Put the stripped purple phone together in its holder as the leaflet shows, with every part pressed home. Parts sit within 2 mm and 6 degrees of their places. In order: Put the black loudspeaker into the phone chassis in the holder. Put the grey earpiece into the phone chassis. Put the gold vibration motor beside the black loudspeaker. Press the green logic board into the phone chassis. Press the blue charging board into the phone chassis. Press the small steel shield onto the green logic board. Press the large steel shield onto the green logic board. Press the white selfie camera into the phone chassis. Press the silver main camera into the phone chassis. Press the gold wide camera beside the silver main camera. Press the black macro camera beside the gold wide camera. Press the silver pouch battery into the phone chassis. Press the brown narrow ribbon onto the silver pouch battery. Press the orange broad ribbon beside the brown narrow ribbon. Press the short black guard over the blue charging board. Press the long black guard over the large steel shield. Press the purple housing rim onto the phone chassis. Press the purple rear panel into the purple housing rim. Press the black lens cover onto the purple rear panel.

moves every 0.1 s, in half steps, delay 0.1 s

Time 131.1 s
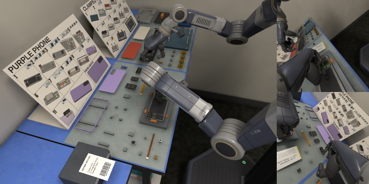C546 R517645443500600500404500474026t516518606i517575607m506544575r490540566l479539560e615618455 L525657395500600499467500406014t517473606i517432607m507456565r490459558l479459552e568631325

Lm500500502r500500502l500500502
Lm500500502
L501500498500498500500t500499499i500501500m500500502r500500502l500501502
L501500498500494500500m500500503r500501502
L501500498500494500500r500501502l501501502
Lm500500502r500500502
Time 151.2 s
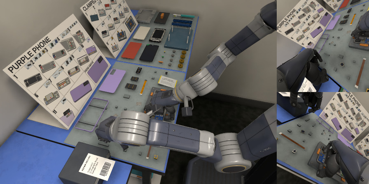C546 R519657366495600502404495529025t516519607i517572608m506545564r490541558l479541552e589627422 L482645334499600500564500423015t517474606i517432608m507456574r490460566l478461559e563631314

R502490501
R502492501
hold
Rm500500502r500500502l500499501
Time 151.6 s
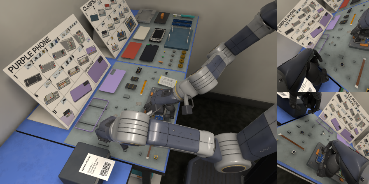C546 R519655367495600502404495529024t516520607i517573608m506545564r490541558l479541552e589626422 L482645334499600500564500423015t517474606i517432608m507456574r490460566l478461559e563631314

R503498499i500499500
hold
Rt501505500i500495500m500499509r500499507l500499506
R504500501499500497500i500495500m500499508
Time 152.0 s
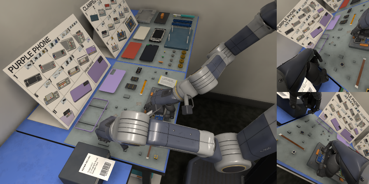C546 R519655367495600502404495529023t516521607i517572608m506545566r490541560l478540554e588626422 L482645334499600500564500423015t517474606i517432608m507456574r490460566l478461559e563631314

R504502501500500496500t501512500i501489500
R504502500500500496500i500495500
R504502500498500495500t500500499i500494500
R504502501t500498499i501494499
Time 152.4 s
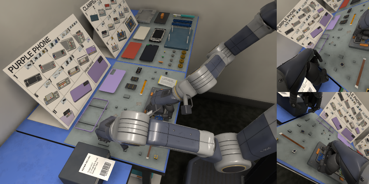C546 R520656366499600501404498529007t517532607i518563608m506544574r490540566l478539559e588626422 L482645334499600500564500423015t517474606i517432608m507456574r490460566l478461559e563631314

R504502501499500497500t500498500i501494500
Rt500502500i501495500
Rt500504500i500495500
Rt500505500i500495500
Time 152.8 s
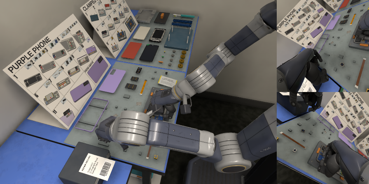C546 R520656367500600500404500529005t517530606i519557608m506544574r490540566l478539559e588626422 L482645334499600500564500423015t517474606i517432608m507456574r490460566l478461559e563631314

Rt500505500i500495500
Rt500504500
Rt500504500
R502502501t500503500
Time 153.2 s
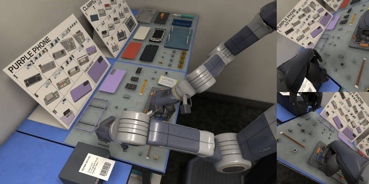C546 R520656367500600500404500529000t517536607i519552608m506544574r490540566l478539559e588626422 L482645334499600500564500423015t517474606i517432608m507456574r490460566l478461559e563631314

R502506501t500504500i500499499
R502510501t500504500
R503512499t500505500
R503512499t500501499i500499500
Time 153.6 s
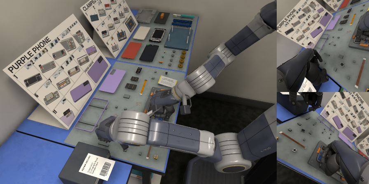C546 R520657367500600500404500529000t517539607i519551607m506544574r490540566l478539559e589627422 L483645334499600500564500423015t517474606i517432608m507456574r490460566l478461559e563631314

Rt501503498i501497499m500500498r500500498l501500499
Ri501496499m500500497r500500497l501500497
Rm500500497
R503510497m500500497r500500497
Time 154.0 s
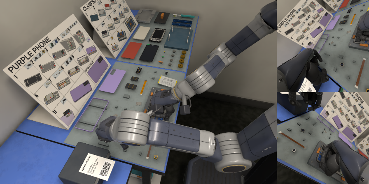C546 R520657367500600500404500529000t518540606i520550606m506544572r490540564l479539557e589627422 L483645334499600500564500423015t517474606i517432608m507456574r490460566l478461559e563631314

Rm500500497r500500497l500500498
Rm500500497l500500498
Rm500500497r500500497l500501498
Rm500500497l500501498
Rm500500497r500501498
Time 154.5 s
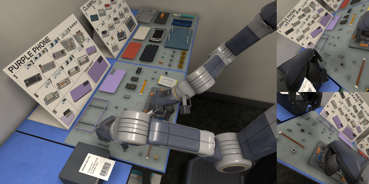C546 R520657367499600500404499529000t518539606i520550606m506544568r490540560l479540554e589627422 L483645334499600500564500423015t517474606i517432608m507456574r490460566l478461559e563631314

Rm500501498l500501499
R505500498r500501499l500501499 L500500504
R504480500501496498500r500501499 L497500514500502500500
R502464507500494500500r500501499 L496498522500506500500
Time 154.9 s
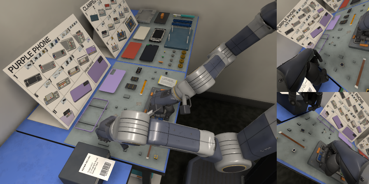C546 R520657367500600500404500529000t518539606i520550607m506544565r490541558l478541553e589627422 L482645335499600500564500423015t517474606i517432608m507456574r490460566l478461559e563631314

R501458520500494500500t500504498i500497498r500501499 L497498526500506500500
R503464537500492500500 L496500533500506500500
R500470558500490500500 L497500537500506500500
R499476572500486500500e534500540 L497502537500506500500
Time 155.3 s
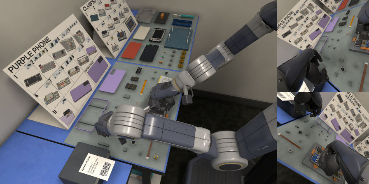C546 R520649371500600500403500524000t517540606i519550607m506545565r490542558l478541552e589626425 L481645340500600500560500420015t517474606i517432608m507456574r490460566l478461559e561630316

R501482579500484500500t501502499i500501499m500499503r500499502l501498502 L495504537500506500500
R500490581500486500500t500498500i499506500m500499504r500498507l500499503 L494504538500508500500
R500494581500486500500t500497501i499506501m500499508r500499505l500498506 L494504538500508500500e489492519
R500496581500484500500t500496501i499506501l500499505 L494506540500508500500
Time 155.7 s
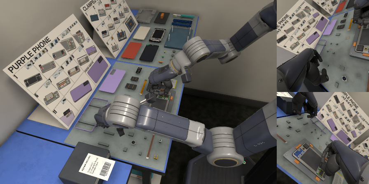C546 R519646388500600500401500514000t517540606i519553607m506544567r490541560l479540554e599627433 L479646349500600500556499417015t517474606i517432608m507456574r490460566l478461559e559629318

R500498581500482500500m500500505r500500502l501499504e539496532 L493506542500508500500
R500498581500482500500t500497500i499504500r500500502 L494510540500508500500
R500498581502484501500i500502500r500500502 L494512540501508503500
R501498579502484501500t500497500i500503500r500500502 L494514538501508503500
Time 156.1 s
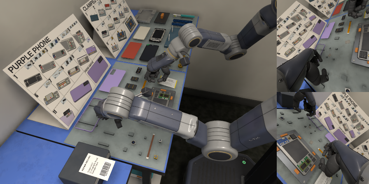C546 R519645406500600499400500501000t517536607i518559608m507543574r490540564l479539559e608627440 L477648358501600499551499414015t517474606i517432608m507456574r490460566l478461559e557627321

R501498577500484500500 L493514536500508500500
R499498577500484500500t500496500i499503500e515482533 L494516534500506500500
R500498575500484500500 L495518530502504501500
R500498568500486500500t500497500i499503500 L497518525
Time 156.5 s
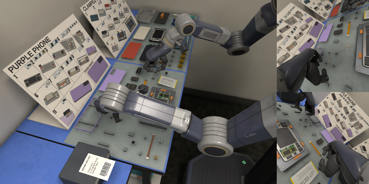C546 R518645424500600500401500488005t517532607i518562608m507543574r490540566l479539560e613624446 L476652366500600499546499411015t517474606i517432608m507456574r490460566l478461559e555625324

R500498564500486500500i500502500 L498518518
R500498558500486500500 L499520515i500501500
R498498552500488500500 L500522513
R499496536500492500500 L502518507
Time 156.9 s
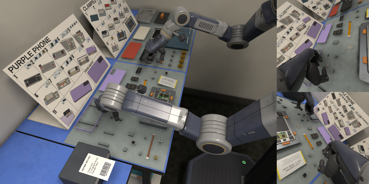C546 R518645439500600500403500477009t517530607i518565608m507543574r490540566l479539560e615621451 L475656371500600500545500411015t517474606i517432608m507456574r490460566l478461559e554624325

R501496515
hold
hold
L501498498
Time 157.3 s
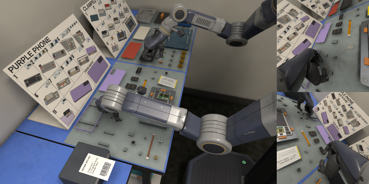C546 R518644444500600499404500473009t517530607i518565608m507543574r490540566l479539560e615619453 L475659373500600500545500411014t517474606i517433608m507456574r490460566l478461559e555625325

hold
hold
R501500496 L501498498
hold
R501500496 L501498498
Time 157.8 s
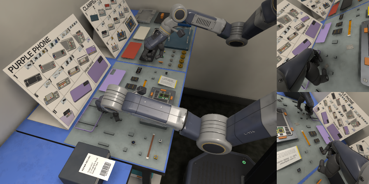C546 R518645443500600500404500474009t517530607i518565608m507543574r490540566l479539560e615619453 L474659373500600500545500411014t517474606i517433608m507456574r490460566l478461559e555625325

hold
hold
L501500498500502500500
L503504499
L503508499500502500500
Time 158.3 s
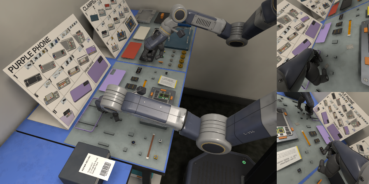C546 R518645443500600500404500474009t517530607i518565608m507543574r490540566l479539560e615619453 L474659372500600500544500410014t517474606i517433608m507456574r490460566l478461559e554624325

L503512499499504502500
L503512499499504502500
L503510499500504500500
L503508499
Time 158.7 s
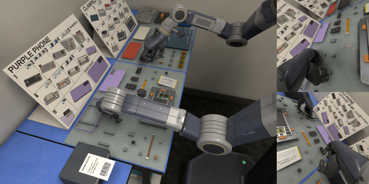C546 R518645443500600500404500474009t517530607i518565608m507543574r490540566l479539560e615619453 L475662373500600499542500409014t517474606i517433608m507456574r490460566l478461559e555625325

L501506498
L503504499
L503502499
hold
L501502498
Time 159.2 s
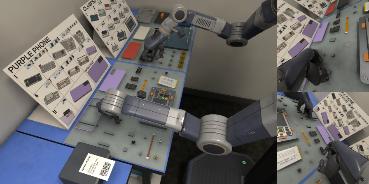C546 R518645443500600500404500474009t517530607i518565608m507543574r490540566l479539560e615619453 L475663373500600500541500409014t517474606i517433608m507456574r490460566l478461559e555625325

hold
L501502496
hold
Li500499501
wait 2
Lt500495500i500504500
hold
Li500504500
Lt500498500i500504501
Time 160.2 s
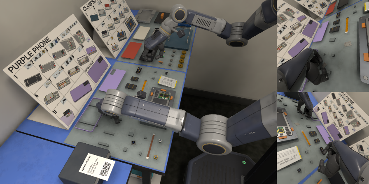C546 R518645443500600500404500474009t517530607i518565608m507543574r490540566l479539560e615619453 L475663373500600500541500409010t517471606i518435607m507456574r490460566l478461559e554625325

Li500504501
Lt500498500i500504501
Lt500497500i500505500
Lt500497500i500505500
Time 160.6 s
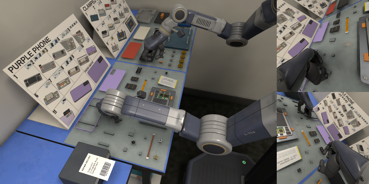C546 R518645443500600500404500474009t517530607i518565608m507543574r490540566l479539560e615619453 L475663373500600500541500409005t517468606i518439608m507456574r490460566l478461559e554625325

Lt500497500i500505500
Lt501500500i500500501
L503502497t500499499i500502499m500500499r500500499
L503498497t501497498i501503498m500500497r500500497l501500497
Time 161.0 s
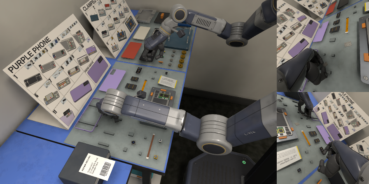C546 R518645443500600500404500474009t517530607i518565608m507543574r490540566l479539560e615619453 L474663373500600500541500409002t517466607i518442608m507456574r490460566l478461559e554625325

L501492496
L501484498t500496498i501504498m500500497r500500497
L503478499m500500497r500500497l500500498
L503480499t500497499i500503499m500500497l500500498
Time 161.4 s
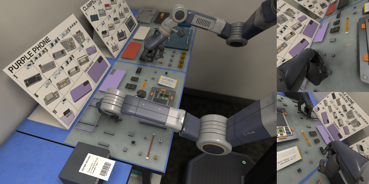C546 R517645443500600500404500474009t517530607i518565608m507543574r490540566l479539560e615619453 L475661372500600500541500409002t518466606i519443608m507456571r490460563l479461557e554625325

L502480501t500498499m500500497r500499497l500499498
L500484500
L501492498r500499499
hold
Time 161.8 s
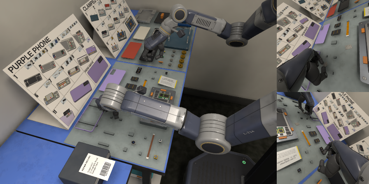C546 R518645443500600500404500474009t517530607i518565608m507543574r490540566l479539560e615619453 L475657373500600499541500409002t517466607i518443608m507456567r490459560l479460554e554624325

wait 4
L503500499
hold
hold
hold
L514488503500496500500
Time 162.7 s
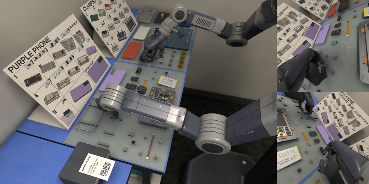C546 R518645443500600500404500474009t517530607i518565608m507543574r490540566l479539560e615619453 L475657373500600500541500409002t517466607i518443608m507456567r490459560l479460554e554624325

L529478509500490500500
L538474514500484500500
L541474515500482500500
L545482517500480500500
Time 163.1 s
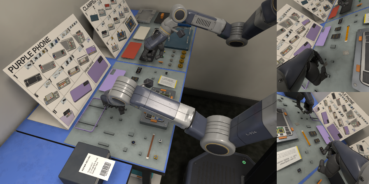C546 R518645443500600500404500474009t517530607i518565608m507543574r490540566l479539560e615619453 L481653375500600500549500413002t517466607i518443608m507456567r490459560l479460554e558626325

L549492518500476500500m500500501
L555498525500474500500t500497499i501504498
L561500527500472500500i501505498m500500499r500499499
L563500525500468500500t500496498r500499498l500499499
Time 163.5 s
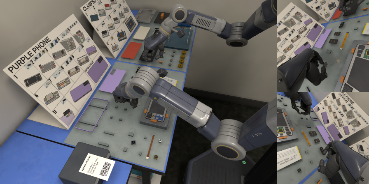C546 R518645443500600500404500474009t517530607i518565608m507543574r490540566l479539560e615619453 L492651380500600499565500424002t517466607i519443608m507456568r490459560l479460554e567631324

L563500525500468500500m500499498
L563500525500470500500m500499498l500499499
L562500523500470500500r500500499l500500499
L558500521500474500500
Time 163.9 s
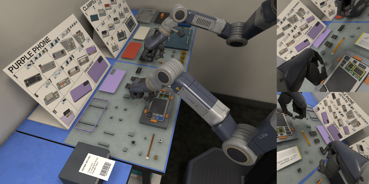C546 R518645443500600500404500474009t517530607i518565608m507543574r490540566l479539560e615619453 L506652386499600499581500441002t517467607i519443608m507455565r490458558l478459553e576634322

L554500520500478500500
L551508519501480498500
L545514517501484498500
L539518515500488500500
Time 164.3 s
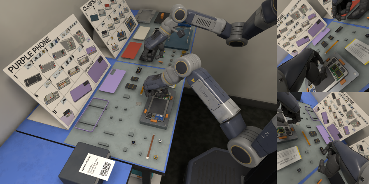C546 R518645443500600500404500474009t517530607i518565608m507543574r490540566l479539560e615619453 L517653391500600500590500456002t517467607i519443608m507455565r490458558l478459552e581635321

L534518511500490500500
L520510503
hold
L501498498
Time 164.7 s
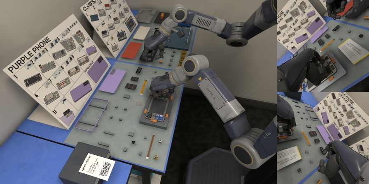C546 R518645443500600500404500474009t517530607i518565608m507543574r490540566l479539560e615619453 L523656393500600500592500461002t517467607i519443608m507455565r490458558l478459552e583635320

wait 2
L501500498
L501502498
L501504498
L501504496
L501502496
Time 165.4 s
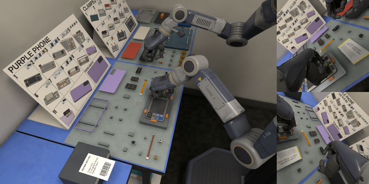C546 R518645443500600500404500474009t517530607i518565608m507543574r490540566l479539560e615619453 L523656393500600500592500461002t517467607i519443608m507455565r490458558l478459552e583635320

L501502498
L501502498501500498500
hold
hold
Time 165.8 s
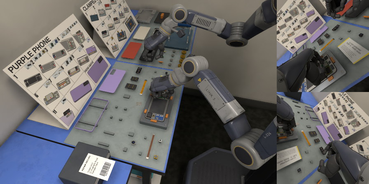C546 R518645443500600500404500474009t517530607i518565608m507543574r490540566l479539560e615619453 L523657393500600500592500461002t517467607i519443608m507455565r490458558l478459552e583635320

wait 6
Lt500498499i500503498
Lt500501500i500501500
Lt500502500i500498500
Lt500503500i500497500
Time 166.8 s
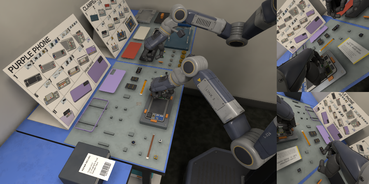C546 R518645443500600500404500474009t517530607i518565608m507543574r490540566l479539560e615619453 L523657393501600500592499461002t517467607i518443608m507455565r490458558l478459552e583635320

Lt500504500i500495500
Li499495500
Lt500501500
Lt500499500i499497500m500501503r500500502l500500502
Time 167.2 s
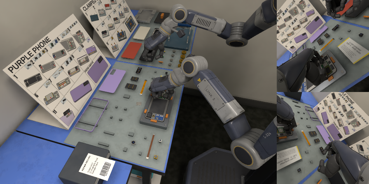C546 R518645443500600500404500474009t517530607i518565608m507543574r490540566l479539560e615619453 L523657393501600500592499461009t517471607i518439608m507455565r490458558l478459552e583635320

Lm500501505l501502503
L501498498m500501507r500503504l501502503
L501496498m499500506r500503504l500501502
L501494498l500500502
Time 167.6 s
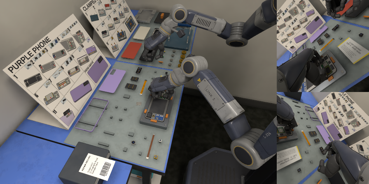C546 R518645443500600500404500474009t517530607i518565608m507543574r490540566l479539560e615619453 L523657393501600500592499461009t517470607i518436608m507456570r490459560l479461555e583635320

L501492498r500500502l500500502
L501492498i500501500m500500501r500500502
L501494498l500500502
Lm500500501r500499501
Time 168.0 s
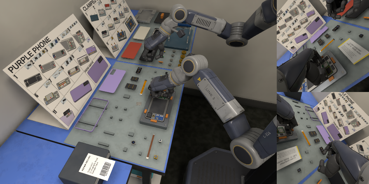C546 R518645443500600500404500474009t517530607i518565608m507543574r490540566l479539560e615619453 L523656393501600500592499461009t517470607i517436608m506456573r490461564l479461557e583635320

Lr500499501l500500502
Lr500499501
hold
L503498499t500499499i500502499
L504498500t501496498i501504498m500500498r500500498l500500498
L506498500t500495500i501505500m500500501r500500501l501500500
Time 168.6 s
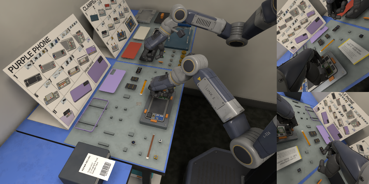C546 R518645443500600500404500474009t517530607i518565608m507543574r490540566l479539560e615619453 L523656393501600500592499461008t517470607i518436608m506457574r490460566l478461560e583635320

L508498501i500505500m500500501r500500501
L508500501i500504501l500500501
L506500500t500499500i500505500
L504498500t500498500i501505500
